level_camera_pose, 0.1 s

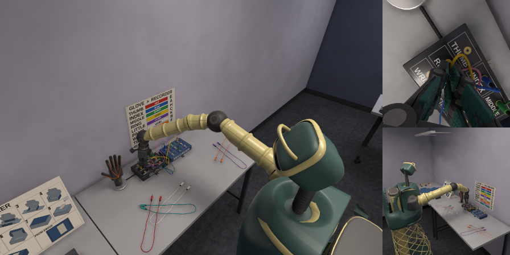R -294 1068 1079, -10 99 0, 6 1 100, 6. Base. Camera 1152, 2 58 82, 100 -3 0
R427767520490599500506501600006 B500500500

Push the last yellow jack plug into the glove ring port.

R426767520490599500506501600022
